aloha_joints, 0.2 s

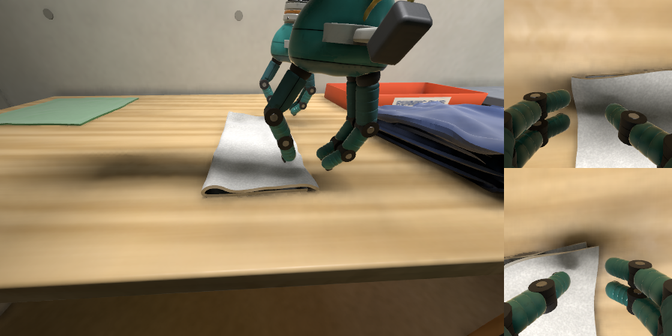R joints 105 39 -72 66 -92 83 -41, 626 -72 44, 5 9 -100, 0 -100 -9, 29, tips 0 -24 145, 12 23 147, -12 23 147. L joints 109 24 -75 99 85 -95 9, 395 -69 46, 4 9 -100, 0 100 9, 29, tips 0 24 146, 12 -23 146, -12 -23 146. Torso joints 403. Base. Head 0 32. Camera 188 0 152, 85 0 -53, 0 -100 0
[1.909, 0.414, -1.311, 1.734, 1.482, -1.651, 0.149, 0.23, 0.000, 0.024, 0.146, 0.012, -0.023, 0.146, -0.012, -0.023, 0.146, 1.832, 0.679, -1.253, 1.145, -1.605, 1.448, -0.710, 0.23, 0.000, -0.024, 0.145, 0.012, 0.023, 0.147, -0.012, 0.023, 0.147, 0.403, 0.000, 0.000, 0.000, 0.001, 0.559]

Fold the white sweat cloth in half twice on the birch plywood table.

[1.903, 0.408, -1.316, 1.730, 1.470, -1.642, 0.146, 0.24, 0.000, 0.024, 0.145, 0.012, -0.023, 0.146, -0.012, -0.023, 0.146, 1.827, 0.678, -1.255, 1.146, -1.609, 1.440, -0.708, 0.24, 0.000, -0.024, 0.145, 0.012, 0.023, 0.147, -0.012, 0.022, 0.147, 0.403, 0.000, 0.000, 0.000, 0.001, 0.559]
